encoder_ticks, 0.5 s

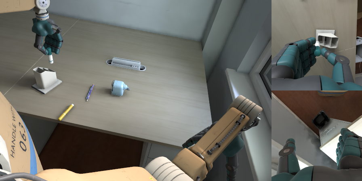R joints 51 13 54 15 -103 -83, 661 -241 942, 0 0 -100, 0 100 0, 156, tips 0 -96 181, 43 93 184, 14 93 184, -14 93 184, -43 93 184. L joints -3 79 77 79 -84 13, 358 701 973, 0 1 -100, -89 -45 0, 14, tips 0 27 180, 43 -13 184, 14 -13 184, -14 -13 184, -43 -13 184. Torso joints 608. Camera 132 -358 1616, 48 56 -67, 82 -57 11
2634,2200,2659,2222,871,1101,156,0,-96,181,43,93,184,14,93,184,-14,93,184,-43,93,184,2017,2942,2926,2946,1089,2201,14,0,27,180,43,-13,184,14,-13,184,-14,-13,184,-43,-13,184,608

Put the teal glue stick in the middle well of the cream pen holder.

2635,2200,2657,2221,873,1101,156,0,-96,181,43,93,184,14,93,184,-14,93,184,-43,93,184,1786,3115,3056,3135,1277,2257,0,0,15,177,43,-8,182,14,-9,182,-14,-9,182,-43,-8,182,608
